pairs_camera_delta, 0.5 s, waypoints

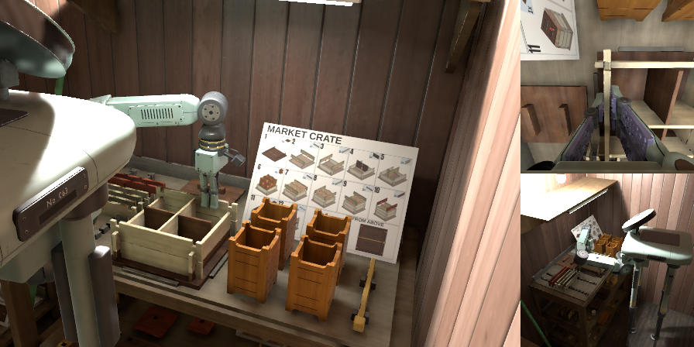R -126 69 1159, -6 91 41, -34 37 -86, 8. Base. Camera 663, 6 -91 -41

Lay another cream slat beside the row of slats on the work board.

position x=+1 y=-15 z=-6 grip=-8 | base forward=+0 left=+0 turn_left=+0.0
